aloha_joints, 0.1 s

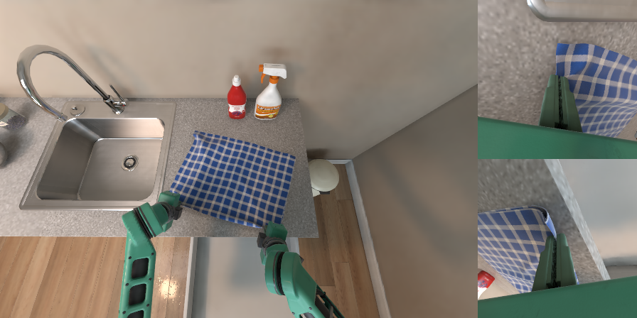R joints -40 -62 40 118 137 95 117, 252 -101 171, 38 0 -93, -89 26 -36, 2. L joints -2 -45 32 116 148 102 45, 340 227 172, 32 0 -95, 92 -26 31, 1. Torso joints 480. Base. Head 0 69. Camera 256 0 847, 36 0 -93, 0 -100 0
[-0.030, -0.777, 0.562, 2.019, 2.579, 1.787, 0.778, 0.01, -0.696, -1.086, 0.706, 2.054, 2.396, 1.652, 2.046, 0.02, 0.480, 0.000, 0.000, 0.000, -0.002, 1.201]

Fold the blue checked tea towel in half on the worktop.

[-0.031, -0.784, 0.564, 2.027, 2.576, 1.793, 0.776, 0.36, -0.696, -1.086, 0.706, 2.054, 2.396, 1.652, 2.045, 0.05, 0.480, 0.000, 0.000, 0.000, -0.002, 1.200]
